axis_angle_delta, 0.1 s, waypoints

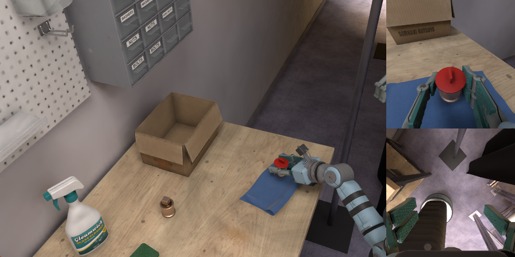R 553 -212 1054, 0 0 -100, 0 -100 0, 120. L 504 243 942, 82 33 -46, 37 -93 0, 45. Camera -279 694 1855, 75 -17 -64, -30 -95 -10

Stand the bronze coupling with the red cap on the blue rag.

right position: 0.0 0.0 0.0
left position: 0.0 0.0 -0.3; gripper: 3.2
